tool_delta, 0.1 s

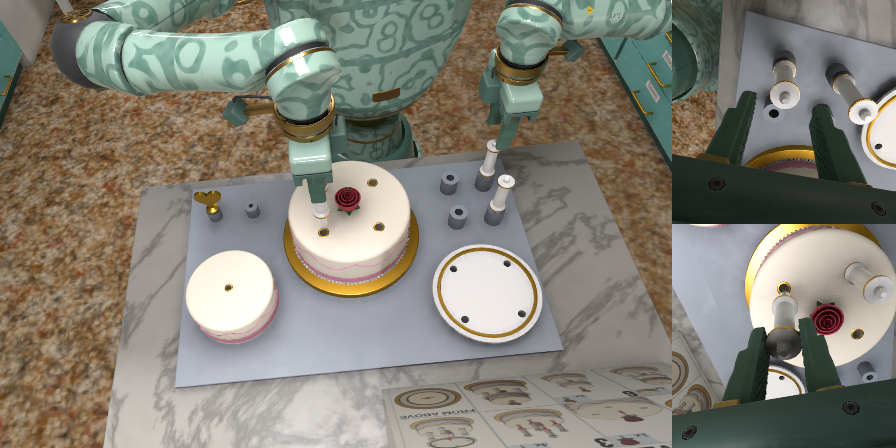R -61 558 418, 0 100 0, -8 0 100, 25. L 225 627 566, 0 100 0, 8 0 -100, 44. Base. Camera 784, -5 84 53, 100 6 0

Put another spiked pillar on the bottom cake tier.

R502500521501500500491 L500501525500500500500 B500500500
